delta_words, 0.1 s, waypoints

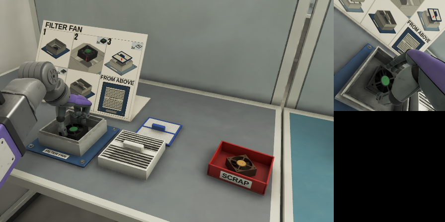R -255 464 694, -1 100 -1, 37 1 93, 61, tips 15 8 123, 24 84 123, 6 84 123, -8 29 64, -17 31 57. Base. Camera 514, 2 50 87, 100 -5 0

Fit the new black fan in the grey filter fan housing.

R right 4 up 30 away 1 ccw 1 open 12t500495499i500507500m500507500r499500506l500500508 B500500500
